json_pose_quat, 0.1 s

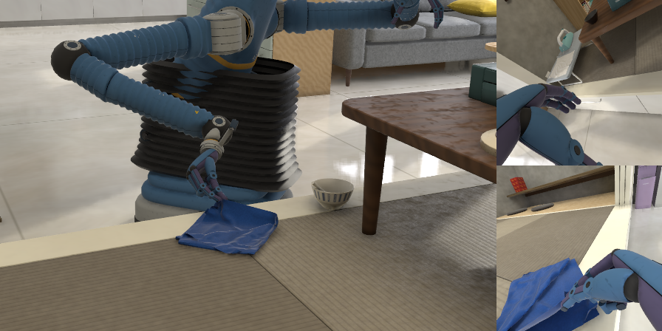R 348 -864 61, 64 -49 -59, -64 -77 -5, 0, tips 16 29 144, 16 43 143, 6 36 75, -9 34 61. L 703 -28 426, 0 0 -100, -100 0 0, 116, tips 15 27 139, 23 -111 142, 6 -111 142, -10 -112 137. Camera 993 -2520 749, -31 90 -32, 94 33 2
{"right": {"position": [0.348, -0.864, 0.061], "rotation": [0.133, 0.835, -0.315, 0.432], "gripper": 0.000, "thumb": [0.016, 0.029, 0.144], "index": [0.016, 0.043, 0.143], "middle": [0.006, 0.036, 0.075], "ring": [-0.009, 0.034, 0.061]}, "left": {"position": [0.703, -0.028, 0.426], "rotation": [0.001, 0.707, -0.707, 0.000], "gripper": 0.116, "thumb": [0.015, 0.027, 0.139], "index": [0.023, -0.111, 0.142], "middle": [0.006, -0.111, 0.142], "ring": [-0.010, -0.112, 0.137]}}

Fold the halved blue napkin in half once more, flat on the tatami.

{"right": {"position": [0.344, -0.859, 0.053], "rotation": [0.143, 0.820, -0.313, 0.457], "thumb": [0.016, 0.035, 0.144], "index": [0.017, 0.036, 0.140], "middle": [0.007, 0.036, 0.072], "ring": [-0.009, 0.033, 0.062]}}
